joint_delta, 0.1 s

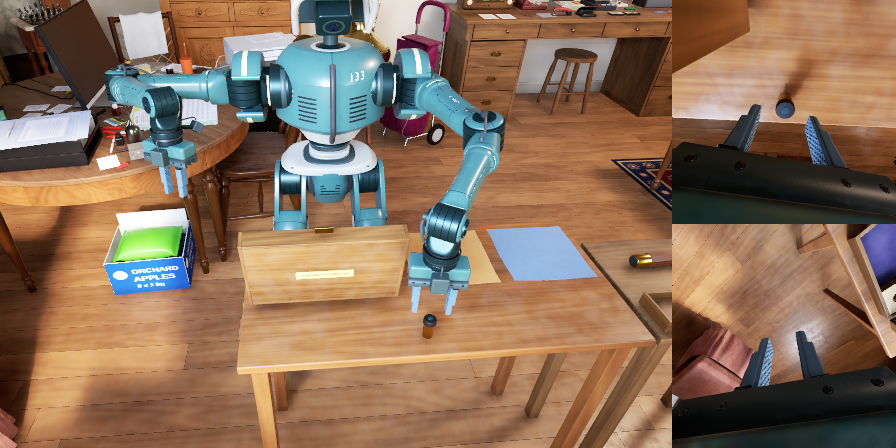R joints 90 95 -78 132 -86 97 -118, 304 -380 951, 8 -4 -100, 42 91 0, 30. L joints 89 20 -100 53 -84 81 -157, 610 175 846, 0 0 -100, 15 99 0, 56. Torso joints 330. Base. Camera 1253 -58 1529, -81 5 -59, 6 100 0

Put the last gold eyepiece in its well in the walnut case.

R500499500500500500500500 L486498498493495487495489 B500500500
